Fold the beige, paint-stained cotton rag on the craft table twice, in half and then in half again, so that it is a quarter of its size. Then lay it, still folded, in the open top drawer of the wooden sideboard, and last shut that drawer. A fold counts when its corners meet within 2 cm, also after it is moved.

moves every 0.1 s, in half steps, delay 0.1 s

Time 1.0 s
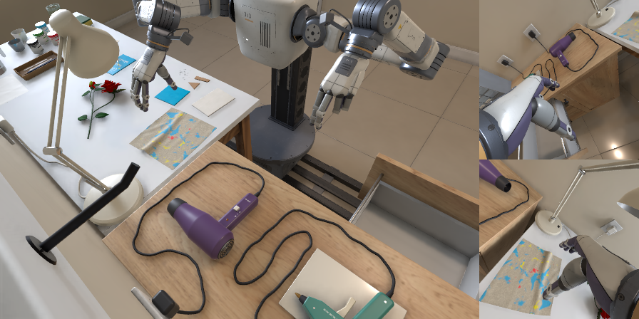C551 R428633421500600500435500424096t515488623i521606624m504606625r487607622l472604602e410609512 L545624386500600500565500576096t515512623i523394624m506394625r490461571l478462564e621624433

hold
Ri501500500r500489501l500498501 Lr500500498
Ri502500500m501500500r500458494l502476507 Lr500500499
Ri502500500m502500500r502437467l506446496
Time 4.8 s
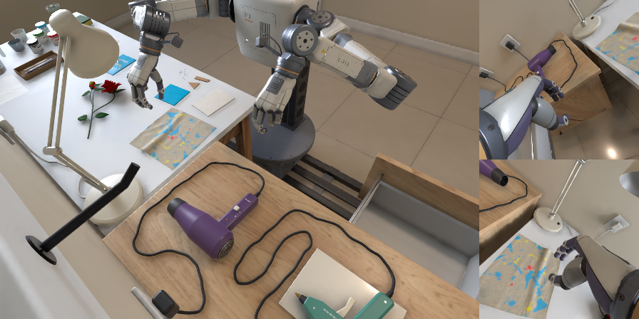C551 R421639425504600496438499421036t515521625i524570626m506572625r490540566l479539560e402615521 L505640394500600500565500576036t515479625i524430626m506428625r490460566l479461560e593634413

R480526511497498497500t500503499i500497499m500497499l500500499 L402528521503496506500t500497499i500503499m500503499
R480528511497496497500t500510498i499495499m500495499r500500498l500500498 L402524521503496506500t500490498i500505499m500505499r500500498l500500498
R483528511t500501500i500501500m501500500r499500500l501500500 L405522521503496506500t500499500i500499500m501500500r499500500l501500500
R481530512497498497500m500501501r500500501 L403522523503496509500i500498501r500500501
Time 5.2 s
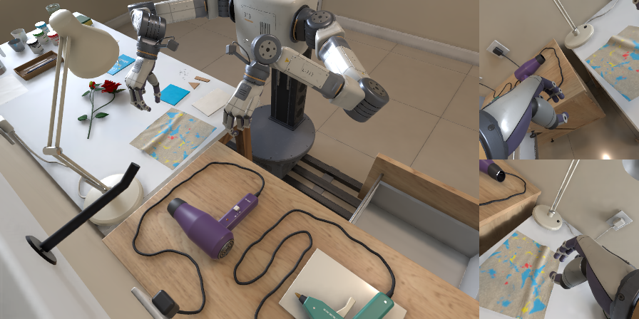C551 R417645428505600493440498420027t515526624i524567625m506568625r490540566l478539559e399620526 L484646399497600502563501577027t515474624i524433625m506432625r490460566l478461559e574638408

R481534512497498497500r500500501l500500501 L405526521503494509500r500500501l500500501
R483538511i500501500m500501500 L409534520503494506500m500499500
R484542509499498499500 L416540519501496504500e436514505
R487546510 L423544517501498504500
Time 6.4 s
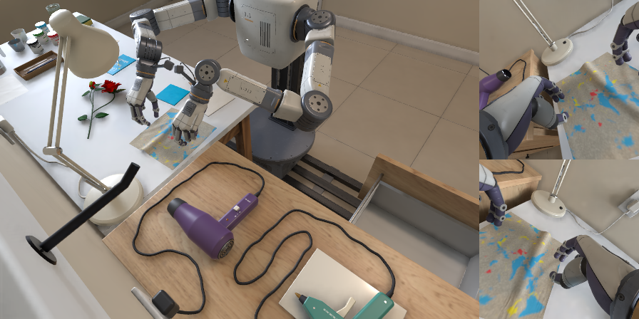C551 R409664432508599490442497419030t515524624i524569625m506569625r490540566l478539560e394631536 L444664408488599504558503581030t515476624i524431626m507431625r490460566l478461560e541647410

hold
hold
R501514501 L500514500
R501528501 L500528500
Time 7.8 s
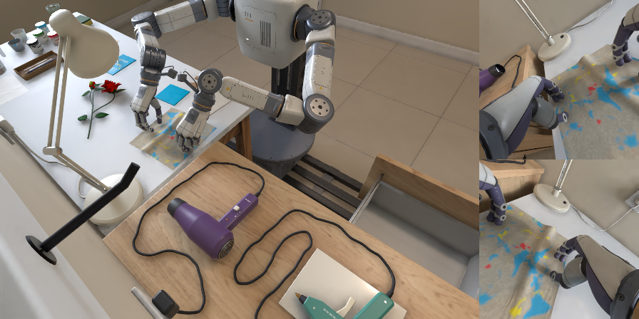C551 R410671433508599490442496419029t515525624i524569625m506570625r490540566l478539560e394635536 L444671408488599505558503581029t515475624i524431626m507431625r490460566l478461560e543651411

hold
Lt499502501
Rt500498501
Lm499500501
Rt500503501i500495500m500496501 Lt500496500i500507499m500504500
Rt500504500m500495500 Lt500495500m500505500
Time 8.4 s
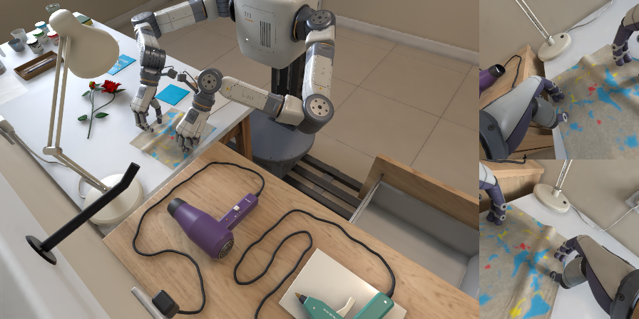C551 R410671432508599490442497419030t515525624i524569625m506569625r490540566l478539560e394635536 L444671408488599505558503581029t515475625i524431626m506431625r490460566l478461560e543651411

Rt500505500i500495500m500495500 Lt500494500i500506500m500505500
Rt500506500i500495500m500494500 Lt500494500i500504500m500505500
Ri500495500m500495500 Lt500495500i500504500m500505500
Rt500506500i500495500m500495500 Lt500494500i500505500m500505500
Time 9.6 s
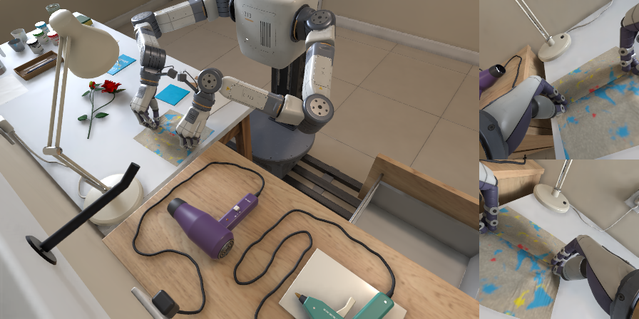C551 R410671432508599490442496419000t515538626i525551626m507552626r490540566l478539560e394635536 L444671408488599504558504581000t515460626i525450626m507447626r490460566l478461560e543651411

Rt500510497i499497499m499496498r500500499 Lt500487496i498505498m499505498r500500499l501500499
Rt501515495i498495498m499494497r500500497l501500498 Lt501482495i498506498m499507497r500500497l501500497
Rt501518494i498493497m499492496 Lt501481494i498506497m499508496
Rr500500497l501501497 L500508500i498505498r500500497l501500497
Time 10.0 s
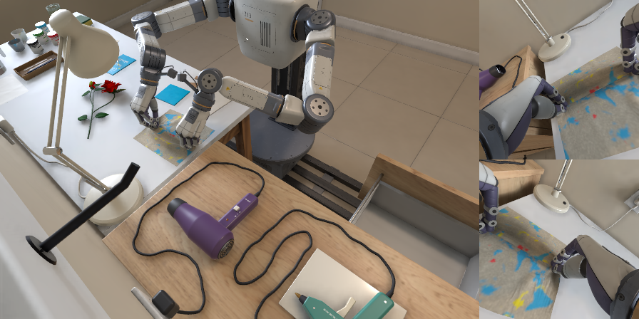C551 R410671432508599490442496419000t515540626i524547625m507551626r490540565l479539559e394635536 L444671408488599504558504581000t515460626i524453624m506448626r490460565l479461559e543651411

Rr500500497 Lr500500497l501500497
Rr500500497l501500498 Lr500500497
Rr500500497l500500498 Lr500500497l500500498
Rr500500497l500500498 Lr500500497l500500498
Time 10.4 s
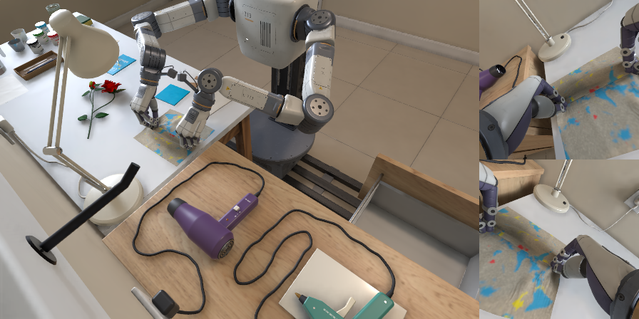C551 R410671432508599490442496419000t515540626i524545624m507551626r490540561l479540556e394635536 L444671408488599504558504581000t515459626i523454624m506448626r490460561l479461555e543651411

R499506499l500500498 L499506499l500499498
R499500499r500501497l500501498 L499500499r500499498l500499498
R497494497l500501498 L497494497
R495488494l500501498 L495488494r500499499l500499499
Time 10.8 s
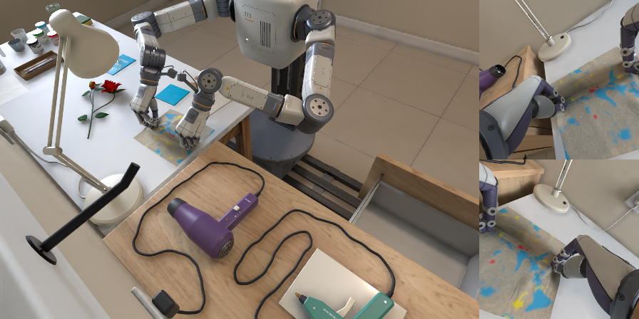C551 R410671432508599490442497419000t516540626i524545624m507551626r490540558l479540553e394634536 L444671408488599504558503581000t515459626i523454624m506448626r490460558l479460552e542651411

R493484493i497496498r499501499 L495484491r499499499
R495486491l500501499 L495486491l500499499
R496490493r500502499 L496490493r500499499l500499499
L497496497r500499499
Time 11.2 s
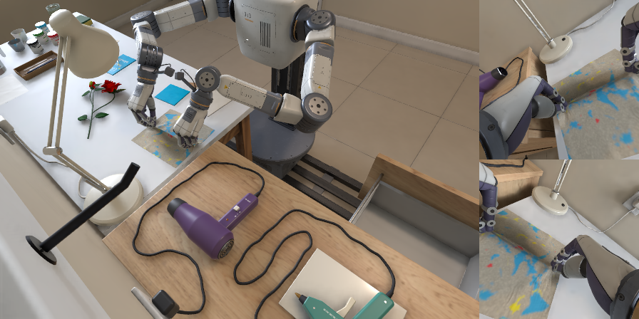C551 R409668431508599490442497419000t515541626i524547624m507551626r490541556l478541551e394633535 L443668406488599504558503581000t515459626i524453625m506448626r490459557l478459551e541650411

Lr500498499
hold
hold
R499516499t501513495i499496498m499494496 L500516500t501485495i499504498m499507496l500500501
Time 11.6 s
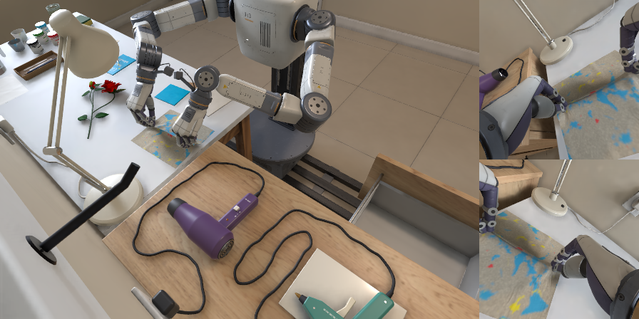C551 R409668430508599490442497419000t515541626i523547624m507551626r490543556l478542551e394633535 L443668406488599504558503581000t515459626i524453625m506448626r490457556l478458551e541649411

R499528499t500502498i501506501m499503498r500499502l501499503 L500528500t500497498i502492502m500498498r500500503l501502502
R500526500t500488499i502517502m499514499r500498507l501497505 L499524499t500511499i501483501m500487499r500504505l501503505
R500512500t499482500i501518502m499518500r500498505l501498507 L499512499t500517499i501479501m500483500r500503508l501502507
Rt500480500i500517500m500518501r500499507 Lt499521499i500482500m500484501l500501506
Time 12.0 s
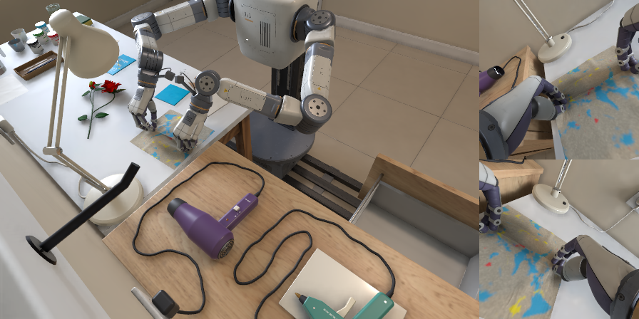C551 R409672430508599490442497419006t516537624i525558626m506559625r490541560l479540555e395634535 L443671406488599504558503581005t516461624i525442626m506441625r490460560l479461554e541651411

Rt499484499i499509499m500512500l500500503 Lt499518499i499491499m500489500r500500504
R500506500t500488499m500508500r500500502l500500502 Lt499514499i499497500m500493500r500500502
Rr500500501 Lt500511500m500493501
hold
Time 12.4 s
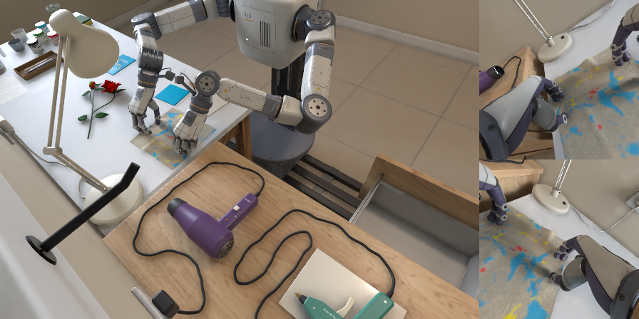C551 R408672430508599490442497419035t515521623i524570625m506573624r490540565l479539559e395634535 L443672406488599504558503581035t515479623i524429625m506429624r490460565l478461559e541651411

Rt500502501i499498500m500501501 Lt500498501i499502500m500499501
Rt500509500i499496499m500497500r500500498l500500498 Lt501490500i499504499m500503500r500499498l500499499
Rt501513499i499495499m500495499r500500497 Lt501485499i499505498m500506499r500500497l501500497
Rl501500497 Lr500500497l501499497
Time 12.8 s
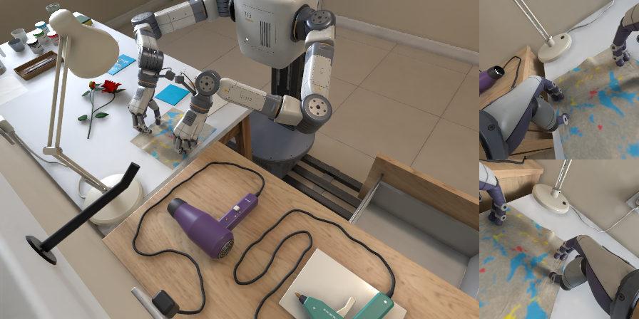C551 R409672430508599490442497419030t515525623i523567625m506573625r491540564l479539559e395635535 L443672406488599504558503581031t515476623i523432625m506429625r490460564l478461558e541651411

R500502500t500507499i500497500m500496500r500500497 L500502500i500503499m500504499r500500497
R500492500t500502500r500500497l501501498 L500494500t500498500i500501500r500500497l501499498e502488496
R500484500t499499501l500500498 L500484500t499502501i500500501m500500501r500500497l500500498e502486496
R500486500t499498501r499500497l500500498 L501486499t499510502i501494502m500496502r500500502l500500502
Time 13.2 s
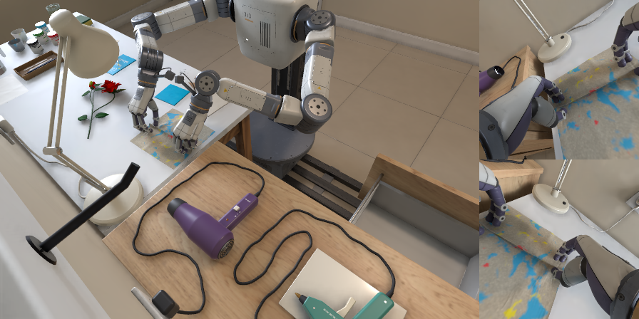C551 R409671430508599490442497419018t516533622i523564624m506568624r491540561l479540556e394634535 L443671406488599504558503581018t516467622i523436624m506433624r490460561l479460555e541651411

R500494500t499491502i501507501m500503501r499500505l500499504 L501494501l500501503
L500500500r500500503
Rt500493501r500501504 Lr500500502l500500502
R500502500t500494500i500505500m500504500r500500502 L500502500t500505500i500495500m500495500r500500502l500500502
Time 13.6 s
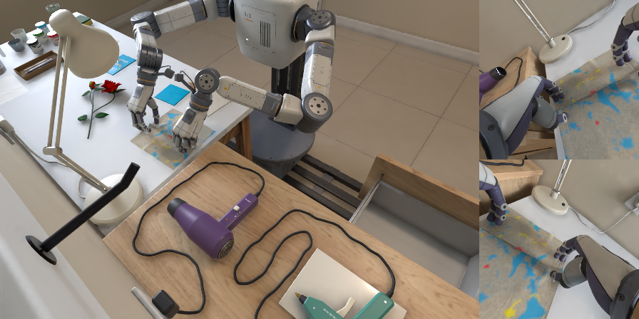C551 R408670430508599490442497419030t515525624i524570625m506570625r490540565l479539559e394633535 L443670406488599504558503581032t515476624i524430626m506430626r490460563l479461557e541649411

R500510500t500487500i500512500m500512500r500500501 L500510500t500512500i500488500m500488500r500500502
R500518500 L500518500
R500514500 L500516500
R500508500
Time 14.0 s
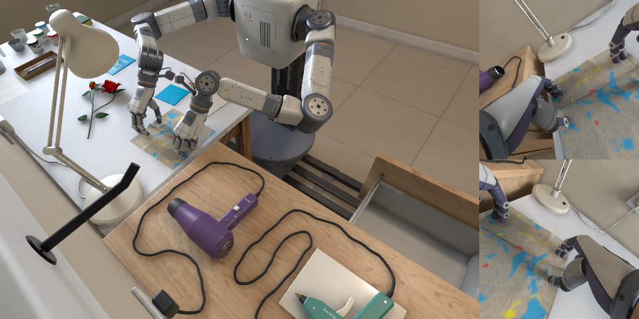C551 R408671430508599490442497419052t515514624i524581625m506581625r490540566l479539559e395634535 L443671406488599504558503581052t515486624i524419626m506419626r490460565l479461559e542650411

Rt500496500 Lt500504501
Rt500496500
Rt500496500 Lt500505501
Rt500495500 Lt500505500
Lt500506500
Rt500495500
hold
Rt500495500
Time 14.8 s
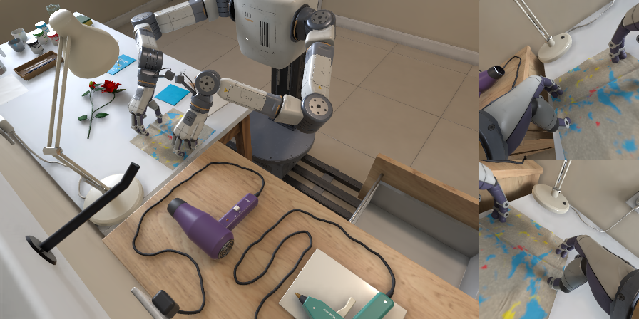C551 R408671430508599490442497419056t515511624i524582625m506582625r490540566l479539559e395634535 L443671406488599505558503581056t515489625i524418626m506418626r490460566l479461559e542650411

hold
R500504500 L500506500t499504500
R500496500 L500498500
R500488500 L500490500t499504500
R500486500t500501500 L499488501t499501499
Rt500503500 Lt500498500
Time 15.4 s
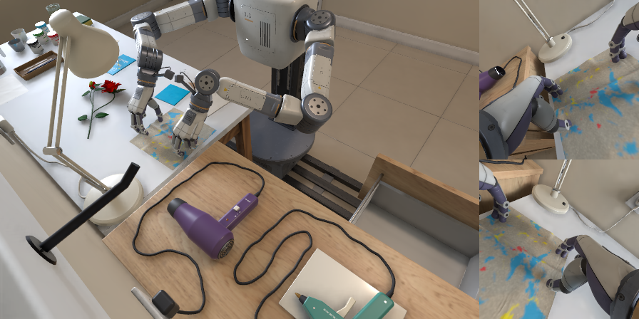C551 R408670430508599490442497419060t515508624i524582625m506582625r490540566l479539559e395634535 L443670406488599505558503581059t515492625i524418626m506418626r490460566l479461559e541650411

L500498500t500497500
Rt500502500
Lt500498500
hold
R501500501t500512500i500488500m500488500 Lt500489500i500512500m500512500
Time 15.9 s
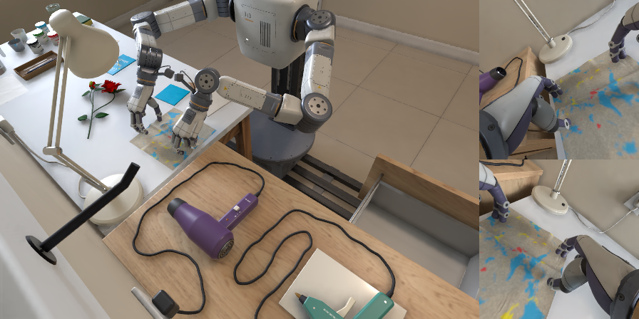C551 R408670430508599490442497419057t515511624i524582625m506582625r490540566l479539559e394633535 L443670406488599504558503581056t515489624i524418626m506418626r490460566l479461559e541650411

Rt500513500 L501500501t500488500
R503500503500502500500t500512500i500488500m500488500 L503498503500502500500t500489500i500513500m500513500
R505498506t500510500i500492500m500489500 L503498503t500490500m500511500
R507498507500502500500t500509500m500495500 L503498503500502500500t500490500i500507500m500506500
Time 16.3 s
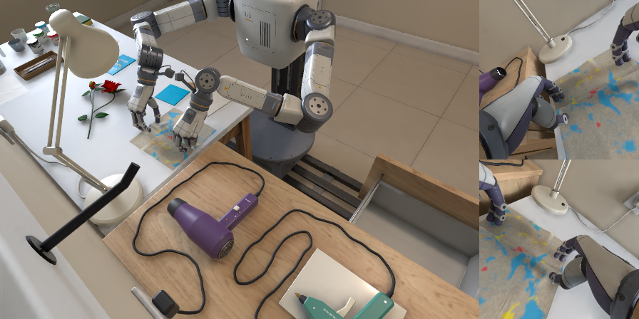C551 R409669431508599490441497419031t515523624i524569626m506569625r490540566l479539559e394633535 L443669406488599505559503581031t515477625i524432626m506431626r490460566l479461559e542650411

R507498507500502500500t500502500i500495500m500495500 L503500506500502500500t500496500m500504500
R507500507500504500500t500503500 L503500506500504500500i500503499m500502499
R507500507t500506499i499496499m500496499 L504500504t501495498i499504498m500504498
R507502507500502500500t500503500i500499500m500499500 L504500504500502500500t500499500i500501500m500501500
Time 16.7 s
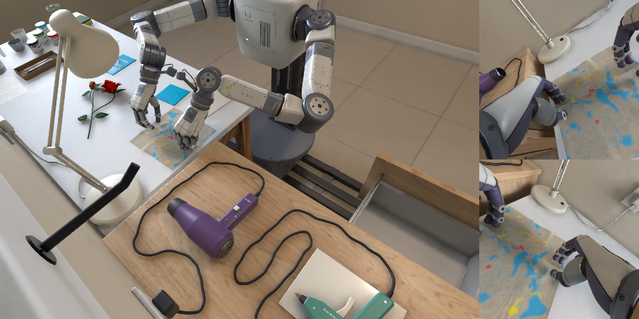C551 R410669433508599490440497420019t515529624i524563626m506563625r490540566l479539559e394633536 L444669407488599505560503580019t515471625i524438625m506437625r490460566l479461559e542650411

R505502506t500506498i499496499m500497499r500500499 L504502504500502500500t500495499i500502500m500502500
R504502504500502500500t500499500i500501500m500501500r500500501 L503502503t501491498i499504499m500504499r500500498l500500498
R504502504 L503502503500502500500t500500501i500499500m500499500r500500501l500500501
R503504503r500500501 L501502501t500503501l500500501
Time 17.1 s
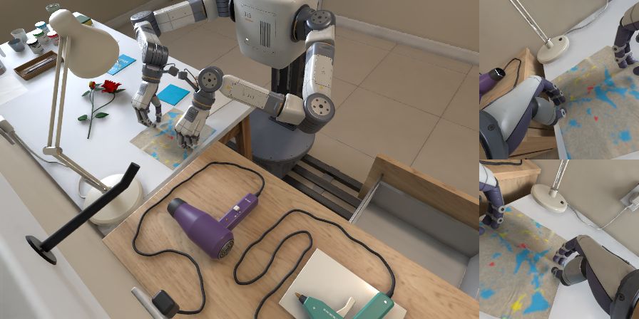C551 R411669434508599490439496421013t515534623i523561625m506561625r490540566l479539559e394633536 L445669408488599505561503579007t516463623i523441624m506441624r490460565l479461558e543650411

R501504501 L500504500
R500506500 L500506500
R500508500 L500510500t500501500
R500510500 L500510500
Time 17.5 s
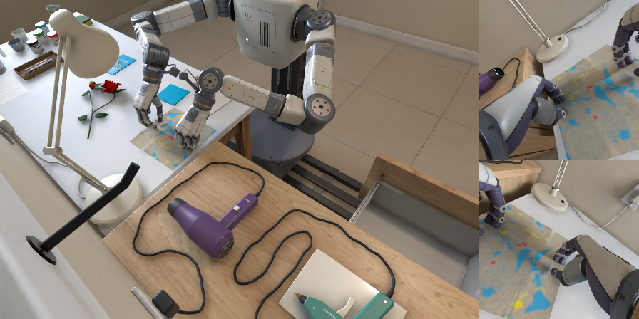C551 R412671434508599490439496421016t515532624i524562625m506562625r490540566l479539559e394634537 L445670408489599505562503579015t515468624i524438625m506438625r490460566l478461560e543650411

R500510500 L501510499
L500506500
L500506500
Rt500499501
Rm500500501
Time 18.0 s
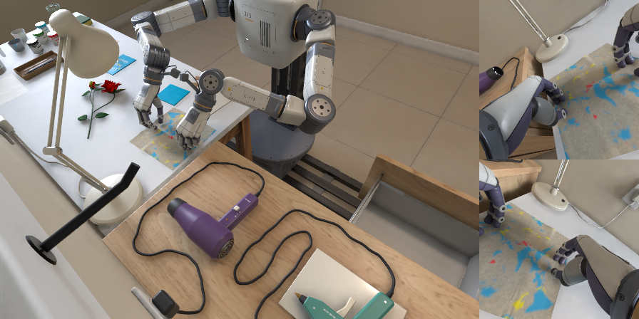C551 R412671434507599489439496421015t515532624i524562625m506562625r490540566l479539559e394634537 L445671408488599505562504579015t515468624i524438625m506438625r490460566l478461560e544651411

Rt499499501 Lt499501500
Rt500504500i500496500m500496500 Lt500496500i500504500m500504500
Rt500505500m500495500
Rt500505500i500496500m500495500 Li500505500m500505500
Rt500505500i500496500m500495500 Lt500496500i500505500m500504500
Rt499505500i500496500m500495500 Li500505500m500504500
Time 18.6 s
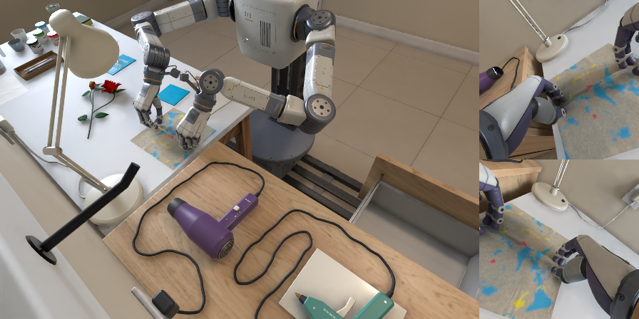C551 R412671434508599489439496421007t516536625i524559625m506558625r490540566l479539559e394634537 L445671408488599505562504579008t516465624i524442625m506442625r490460566l478461560e544651411

Rt499506500i500495500m500495500 Lt499496500i500505500m500504500
Rt499506500i500495500m500495500 Lt499496500i500505500m500504500
Rt500506499i500495500m500495500 Lt499496500i500505499m500504500
Rt500506499i500495499m500495500 Lt500496500i500506499m500504500
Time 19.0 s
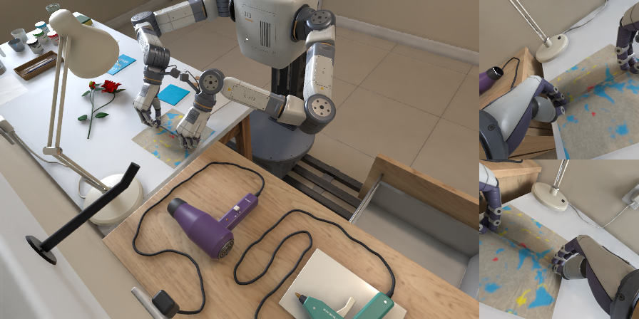C551 R412671434507599489439496421000t515541625i524553626m506553625r490540566l479539559e394634537 L445671408488599505562504579000t515460624i524447626m506447625r490460566l478461560e544651411

Ri500494499m500500499 Lt500495500m500505500
Rt500505498i499497499m499497498r500500499 Lt500494500m500505500
Rt500509497i498496499m499496498r500500497l500501498 Lt500496499i498501500m500502499
Rt500513495i497495498m499493497l501500497 Lt500490497i498504499m499505498r500500499l501500499
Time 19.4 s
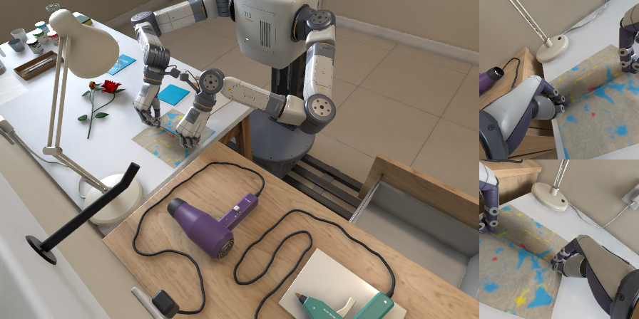C551 R412671434507599489439496421000t516543625i525550626m506551625r490540566l479539559e394634537 L445671408488599504562504579000t515460626i525451625m507449626r490460566l478461560e544651411

Rr500500497l501500497 Lt500486495i497507497m499507496r500500497l501500497
Rr500500497l501500498 Lt501484494m499508496
Rr500500497l500500498 Lr500500497l501500497
Rr500500497l500500498 Lt501485495r500500497l501500497
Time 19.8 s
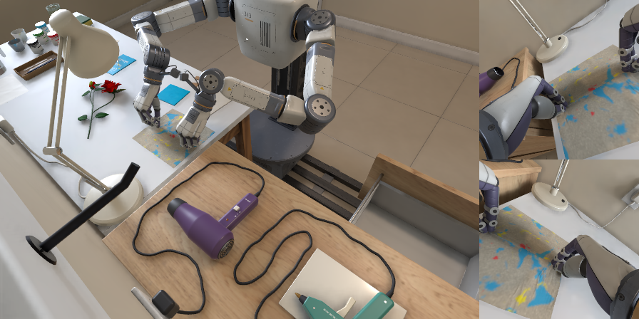C551 R412671434507599489439496421000t515545624i523551626m506550625r490540562l479539556e394634537 L445671408488599504562504579000t515459625i524453625m506448626r490460564l479461557e544651411

Rr500500497l500500498 Lr500500497
Rl500501498 Lr500500497l500500498
R499502501r500501498l500501498 L500506500r500500497l500500498
R499498501r500501498 L500500500l500500498
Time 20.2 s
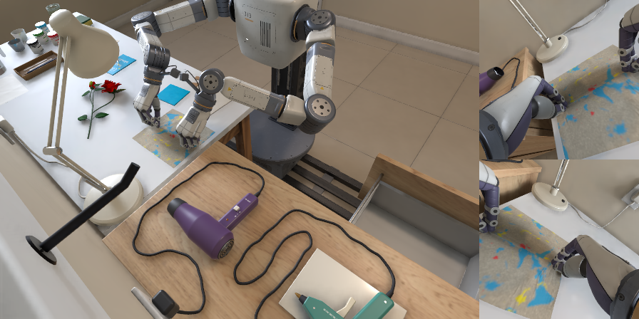C551 R412671434507599489439496421000t515545624i523551626m506550625r490540559l479540553e394634537 L445671408488599504562504579000t515458625i524452625m506448626r491460560l479461554e544651411

R497490500l500501499 L500492500r499499498l500499498
R499482499r500501499l500501499 L500484500
R500478500 L500480500t501488496m499507497
R500482500t501511496r499501499l500501499 L500482500t500491497i499504498m500506497r500499499l500499499
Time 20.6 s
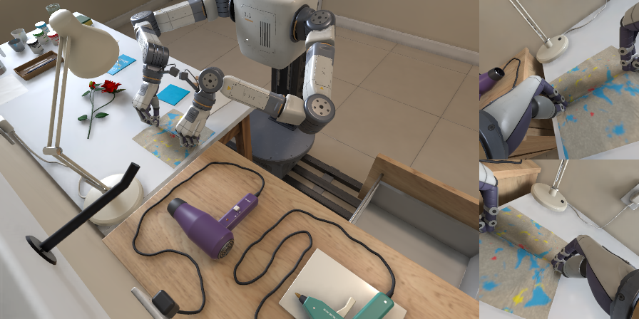C551 R411670434508599490439497421000t515545624i523551626m506549625r490541557l478541552e394633537 L445670408489599505562503579000t515458625i524452625m506449626r490460558l479460552e543650411

R500488500r499501499 L500488500t500493498i499503499m500505498r500498500l500499500
Rr500501499 Ll500500501
Rt500504498i500496498m500498499r500501501l501499501 Lt501492497i498504498r500499501
Rr500500503l501499503 Lt501490497i498505498m499505498
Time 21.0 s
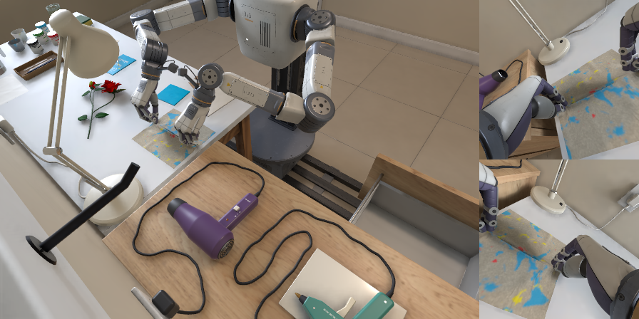C551 R412667434508599490439496421000t515545624i523551626m506549625r490542556l478542551e394632536 L445667408489599505562503579000t515458625i524451625m506450626r490458557l478459552e543649411

Rr500499504l501499504 Lt501498499i500501500m500500499
Rt500505498r500500501l500500501 Lt501497499i500499500m500501499r500501502l501500502
Rt500503499i499498500m500499500r500500501l500500501 Lr500501504l501501504
Lt501495498i499501499m500502499r500501504
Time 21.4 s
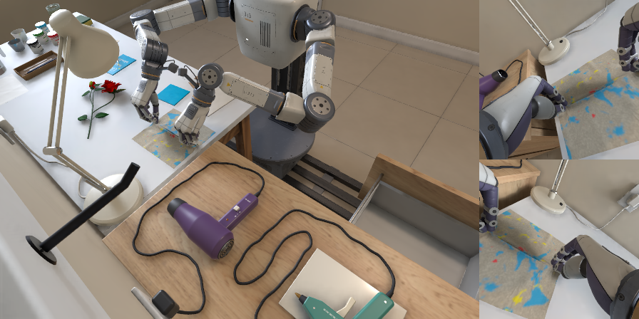C551 R412667434508599490439496421000t515544624i525551625m506550625r490542560l479541554e394632536 L445667408489599505562503579000t515458625i524451625m506449626r490458559l479459553e543649411

Rt500502499m500499500r500499501l501499501 Lt500496499i499501500m500501499r500501503
Rt500501499i499498499m500500499r500499502l501499502 Lm500502499l500500501
Rm500501500r500499503
Rt500503499m500500499l500500502 Lt501497499m500501499l500500501
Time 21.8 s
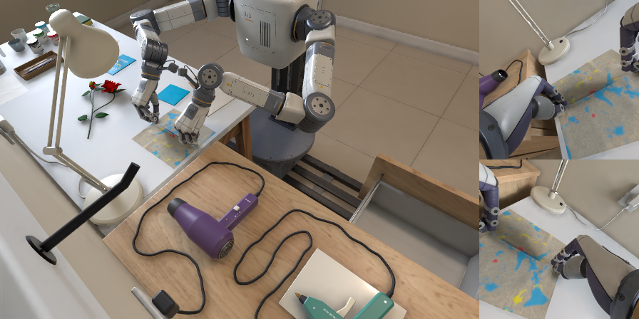C551 R412667434508599490439496421000t515543624i524551626m506550625r490541561l479540555e394632536 L445667408489599505562503579000t515458625i524449626m507449626r490460563l479460557e543649411

Rt500504499i499498499m500499500r500500501 Li500501499r500500501
Rr500501499l500500499 Ll500500501
Rr500501498 Lm500502499
Lt500496498i499502499
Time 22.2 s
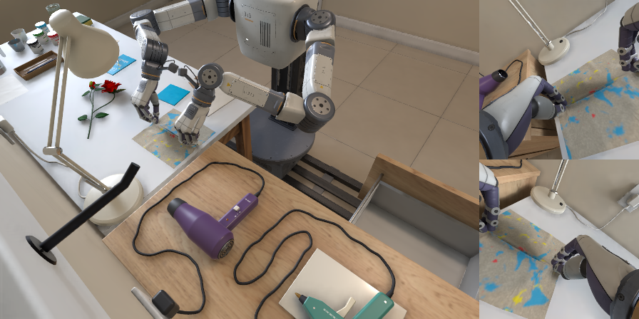C551 R412667434508599490439496421000t515544624i524551626m506550625r490541563l479540557e394632536 L445667408489599505562503579000t515458625i524449625m507449625r490460564l479460558e543649411

Lt500495498r500500499l500500499
Lm499503499
Lr500499498l500500498
Rt501501499i500499500m500501500 Lt501497499i500501500m499501500
Rt500494500i501505501m500507501r500500502l500500502 L499500499t501504500i500495501m500494500r500500501l501500501
Rt500487500i501512501m500514501l500500503 Lt501512500i501488501m500488500r500501503l501501502
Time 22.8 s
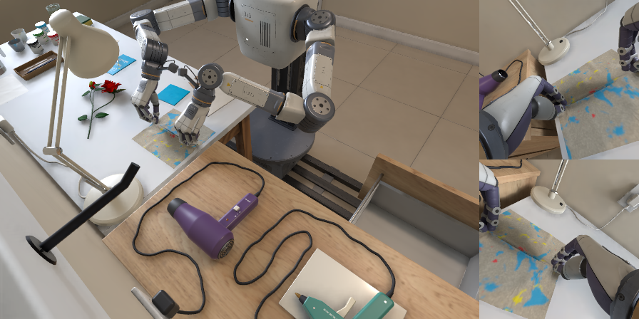C551 R412667434508599490439496421000t516543624i524552626m506551625r490541561l479540555e394632536 L445667408489599505562503579000t515457624i524449625m506449626r490459562l478460556e543649411

Rt500485500i499509499m500514500 Lt500513500i501487501m500487500l501501503
Ri499510499m500509500r500500502 Li500491499r500500502l500500502
Rt500495500i499505499l500500501
Ri500503500r500500502 Lt500502500
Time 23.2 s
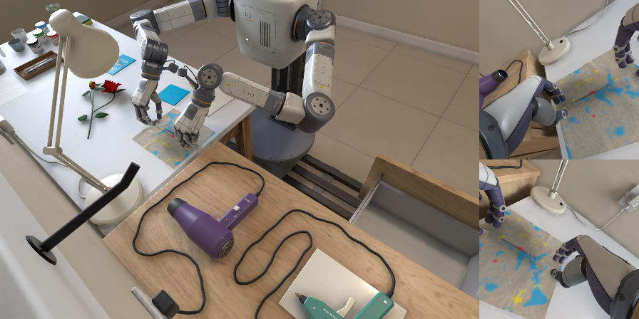C551 R412667434508599490439496421021t516529624i524563625m506565626r490541564l478540558e394632536 L445667408489599505562503579019t515470624i524437625m506436625r490460565l479461559e543649411

Rt499501501m501499500r500499501 Li500499500
Rr500499501
R500502500l501499501 L500502500
L499504499
R500504500 L499504499
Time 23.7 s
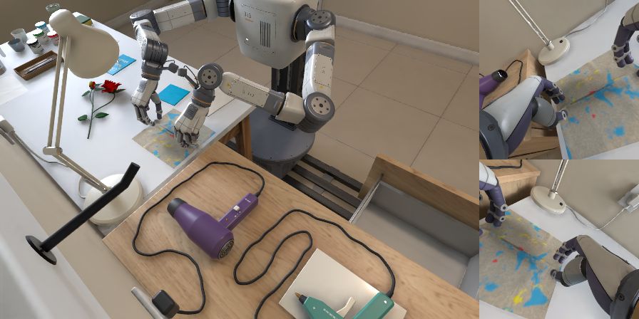C551 R412667434508599490439496421021t515529625i524565625m507565626r490540566l478539559e394632536 L445667408489599505562503579021t515471624i524435625m506435625r490460566l479461559e543649411

R500506500 L499506499
R500508500 L500508500
R500512500 L500512500
R500516500 L500514500
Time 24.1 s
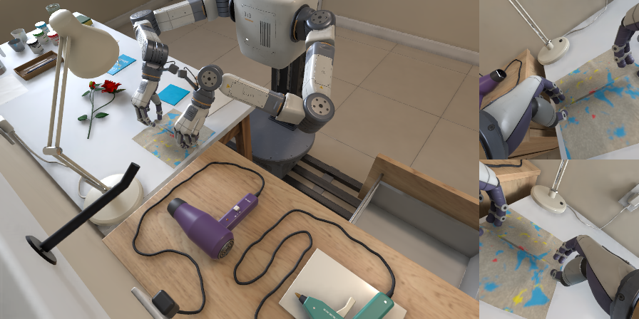C551 R412668434508599490439496421021t515529625i524565625m507565626r490540566l479539560e394633537 L444668408489599505562503579021t515471624i524435625m506435625r490460566l479461559e543650411

R500516500 L500514500
R500514500 L501512499
R500510500 L501510499
R500508500 L500508500
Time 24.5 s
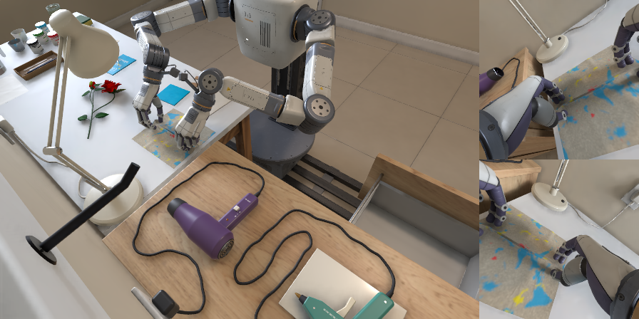C551 R412671434508599490439496421021t515529625i524565625m507565626r490540566l479539560e394634537 L444671408489599505562503579021t515471624i524435625m506435625r490460566l479461559e543651411

Rt500499500 L500506500
Rm500501500 Lm501500500
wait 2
Rt500505500i500495500m500495500 Lt500496500i500504500m500505500
hold
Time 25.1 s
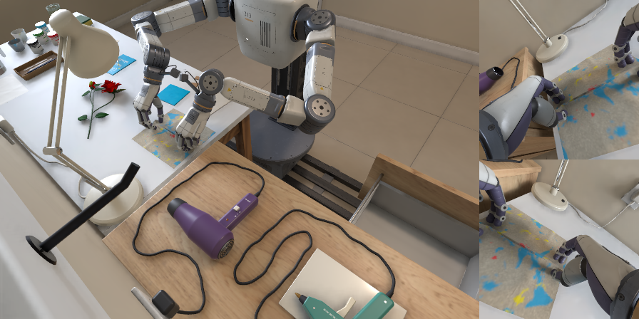C551 R412671434508599489439496421021t515530624i524565625m507565625r490540566l479539560e394634537 L445671408488599505562504579020t515471624i524435625m507435625r490460566l479461559e544652411

Rt500505500i500495500m500495500 Li500504500m500505500
Rt500505500i500495500m500495500 Lt500496500i500504500m500505500
Rt500505500i500495500m500495500 Li500504500m500505500
Rt500505500i500494500m500495500 Lt500497500i500505500m500505500
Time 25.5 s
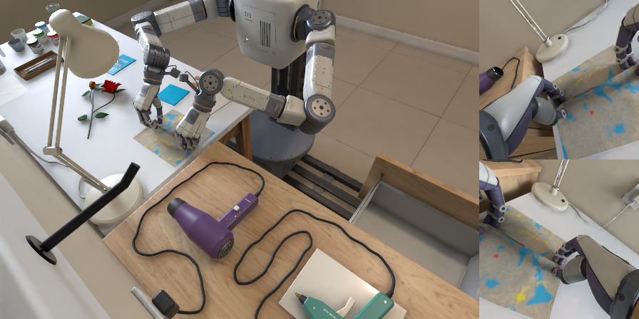C551 R412671434508599489439496421009t515535625i524559626m507559625r490540566l479539560e394634537 L445671408488599505562504579011t515467624i524440625m507441625r490460566l479461559e544652411

Rt500505500i500494500m500495501 Lt500496500i500505500m500505500
Rt500505500i500494500m500496501 Li500505500m500505500
Rt500507499i500493499m500495500 Lt499496500i500505500m500505500
Rt500508499m500499500 Lt499496500i500505500m500505500
